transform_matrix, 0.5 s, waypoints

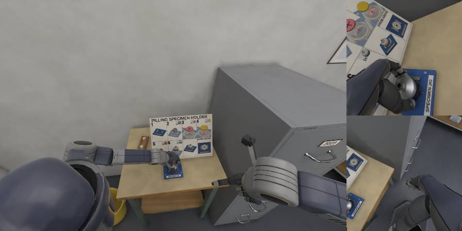R 377 -29 320, 0 56 -83, 55 -70 -47, 96, tips 15 -12 123, 21 106 124, 4 106 125, -13 107 122, -28 104 102. L 486 252 38, 0 0 -100, -96 27 0, 49, tips 15 -11 124, 24 -76 125, 6 -75 126, -10 -43 56, -22 -42 51. Base. Camera 110 43 790, 69 38 -62, 48 -88 0
right matrix: 0.838 0.545 -0.004 0.377 0.455 -0.696 0.556 -0.029 0.300 -0.468 -0.831 0.320; gripper: 0.096; thumb: 0.015 -0.012 0.123; index: 0.021 0.106 0.124; middle: 0.004 0.106 0.125; ring: -0.013 0.107 0.122; little: -0.028 0.104 0.102
left matrix: -0.270 -0.963 -0.004 0.486 -0.963 0.270 -0.001 0.252 0.003 0.004 -1.000 0.038; gripper: 0.049; thumb: 0.015 -0.011 0.124; index: 0.024 -0.076 0.125; middle: 0.006 -0.075 0.126; ring: -0.010 -0.043 0.056; little: -0.022 -0.042 0.051
base: 0.000 0.000 0.000

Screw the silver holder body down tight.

right matrix: 0.838 0.546 -0.004 0.377 0.456 -0.696 0.555 -0.030 0.300 -0.467 -0.832 0.320
left matrix: -0.572 -0.820 -0.005 0.489 -0.820 0.573 -0.009 0.253 0.010 -0.001 -1.000 0.040; gripper: 0.034; thumb: 0.016 -0.028 0.122; index: 0.023 -0.065 0.123; middle: 0.006 -0.065 0.123
base: 0.000 0.000 0.001
